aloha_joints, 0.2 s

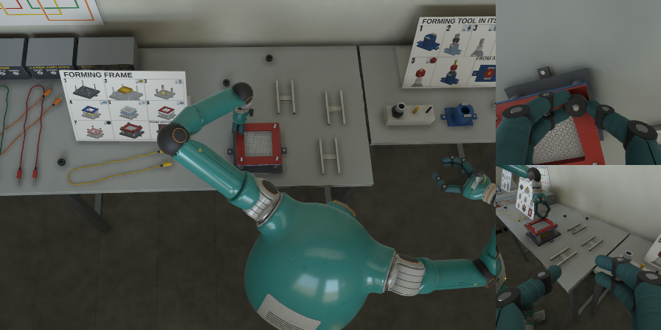R joints 48 60 25 118 -63 91 -109, 399 -216 322, 23 86 -45, 97 -24 4, 40, tips 0 -29 146, 12 28 146, -12 28 146. L joints 58 124 -52 125 -68 69 34, 319 441 104, -2 -2 -100, 97 22 -2, 18, tips 0 17 145, 12 -18 147, -12 -17 146. Torso joints 441. Base. Camera -351 137 1784, 31 12 -94, 47 -88 4
[1.016, 2.160, -0.904, 2.176, -1.180, 1.197, 0.601, 0.14, 0.000, 0.017, 0.145, 0.012, -0.018, 0.147, -0.012, -0.017, 0.146, 0.842, 1.041, 0.435, 2.060, -1.107, 1.588, -1.895, 0.32, 0.000, -0.029, 0.146, 0.012, 0.028, 0.146, -0.012, 0.028, 0.146, 0.441, 0.000, 0.000, 0.000]

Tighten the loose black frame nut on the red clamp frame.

[1.073, 2.142, -0.941, 2.176, -1.195, 1.227, 0.102, 0.02, 0.000, 0.004, 0.140, 0.012, -0.006, 0.143, -0.012, -0.006, 0.143, 0.841, 1.040, 0.435, 2.059, -1.107, 1.588, -1.897, 0.32, 0.000, -0.029, 0.146, 0.012, 0.028, 0.146, -0.012, 0.028, 0.146, 0.441, 0.000, 0.000, 0.000]
